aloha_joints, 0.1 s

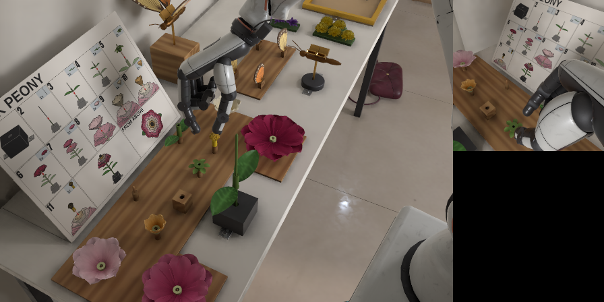R joints 27 33 99 32 70 -99, 597 -75 879, -26 35 -90, 86 51 -5, 10, tips 21 44 177, 22 89 178, 9 62 105, -14 57 93, -30 55 84. Torso joints 491. Camera 160 460 1540, 40 -55 -73, -81 -58 0
[0.467, 0.572, 1.732, 0.550, 1.218, -1.724, 0.07, 0.021, 0.044, 0.177, 0.022, 0.089, 0.178, 0.009, 0.062, 0.105, -0.014, 0.057, 0.093, -0.030, 0.055, 0.084, 0.491]

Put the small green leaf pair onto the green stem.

[0.462, 0.687, 1.567, 0.546, 1.219, -1.679, 0.08, 0.021, 0.044, 0.177, 0.022, 0.089, 0.178, 0.008, 0.062, 0.105, -0.014, 0.057, 0.093, -0.031, 0.055, 0.084, 0.491]
